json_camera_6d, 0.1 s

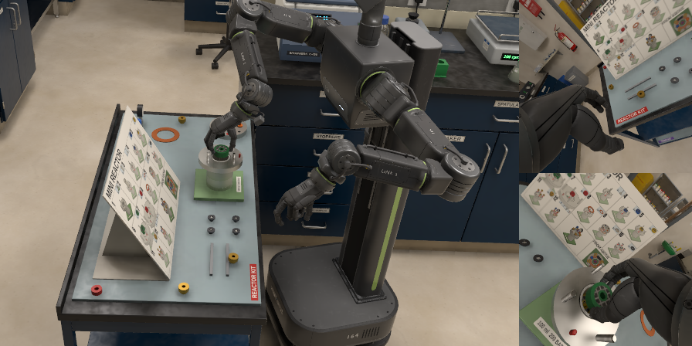R -113 -71 1820, -9 81 57, -97 6 -23, 39, tips 12 12 105, 20 64 106, 5 64 105, -9 35 47, -18 35 43. L 83 110 1498, -8 82 57, 96 -10 28, 55, tips 13 -5 105, 20 -72 105, 5 -73 105, -8 -34 55, -18 -33 50. Base. Camera 1146, 8 -82 -57
{"right": {"position": [-0.113, -0.071, 1.820], "rotation": [0.223, 0.577, -0.786, -0.971, 0.060, -0.231], "gripper": 0.039, "thumb": [0.012, 0.012, 0.105], "index": [0.020, 0.064, 0.106], "middle": [0.005, 0.064, 0.105], "ring": [-0.009, 0.035, 0.047], "little": [-0.018, 0.035, 0.043]}, "left": {"position": [0.083, 0.110, 1.498], "rotation": [-0.285, -0.569, 0.771, 0.955, -0.102, 0.278], "gripper": 0.055, "thumb": [0.013, -0.005, 0.105], "index": [0.020, -0.072, 0.105], "middle": [0.005, -0.073, 0.105], "ring": [-0.008, -0.034, 0.055], "little": [-0.018, -0.033, 0.050]}, "base": [0.000, 0.000, 0.000]}

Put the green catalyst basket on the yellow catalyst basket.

{"right": {"position": [-0.114, -0.069, 1.822], "rotation": [0.223, 0.577, -0.786, -0.971, 0.060, -0.232], "gripper": 0.024, "thumb": [0.013, 0.021, 0.104], "index": [0.020, 0.058, 0.105], "middle": [0.005, 0.060, 0.104], "ring": [-0.009, 0.035, 0.047], "little": [-0.018, 0.034, 0.043]}, "left": {"position": [0.083, 0.110, 1.498], "rotation": [-0.285, -0.569, 0.771, 0.955, -0.102, 0.278], "gripper": 0.055, "thumb": [0.013, -0.005, 0.105], "index": [0.020, -0.072, 0.105], "middle": [0.005, -0.073, 0.105], "ring": [-0.009, -0.034, 0.055], "little": [-0.018, -0.033, 0.050]}, "base": [0.000, 0.000, 0.000]}
